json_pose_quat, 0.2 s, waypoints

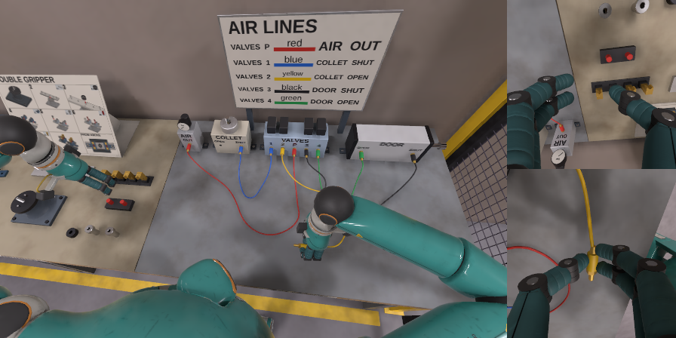R 284 -237 67, -7 11 -99, -99 -11 6, 7, tips 0 -11 145, 12 12 146, -12 12 146. L 348 320 201, 10 -1 -99, 16 99 1, 40, tips 0 29 145, 12 -28 147, -12 -28 146. Base. Camera 106 -171 732, 51 14 -85, 13 -99 -8
{"right": {"position": [0.284, -0.237, 0.067], "rotation": [0.016, -0.744, 0.665, 0.063], "gripper": 0.007, "thumb": [0.000, -0.011, 0.145], "index": [0.012, 0.012, 0.146], "middle": [-0.012, 0.012, 0.146]}, "left": {"position": [0.348, 0.320, 0.201], "rotation": [0.050, 0.083, 0.995, -0.001], "gripper": 0.040, "thumb": [0.000, 0.029, 0.145], "index": [0.012, -0.028, 0.147], "middle": [-0.012, -0.028, 0.146]}, "base": [0.000, 0.000, 0.000]}

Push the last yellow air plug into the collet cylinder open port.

{"right": {"position": [0.295, -0.207, 0.071], "rotation": [0.019, -0.699, 0.711, 0.070], "gripper": 0.000, "thumb": [0.000, -0.004, 0.142], "index": [0.012, 0.008, 0.145], "middle": [-0.012, 0.007, 0.145]}, "left": {"rotation": [0.050, 0.083, 0.995, -0.002]}}
